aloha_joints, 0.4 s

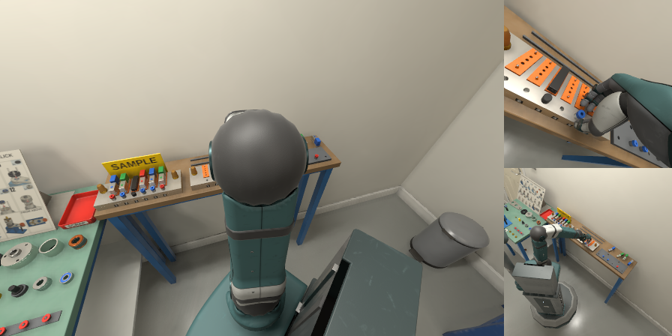R joints 47 -2 132 13 0, 364 -309 59, 0 0 -100, 68 -74 -1, 26, tips 15 26 125, 24 67 126, 6 67 126. Torso joints 544. Base. Head -53 44. Camera -10 107 599, 43 -57 -69, -80 -60 0
[0.829, -0.035, 2.305, 0.231, 0.000, 0.27, 0.015, 0.026, 0.125, 0.024, 0.067, 0.126, 0.006, 0.067, 0.126, 0.544, 0.000, 0.000, 0.000, -0.924, 0.768]

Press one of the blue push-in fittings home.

[0.826, -0.017, 2.316, 0.201, 0.002, 0.20, 0.015, 0.032, 0.125, 0.024, 0.062, 0.125, 0.007, 0.062, 0.126, 0.544, 0.000, 0.000, 0.000, -0.923, 0.767]
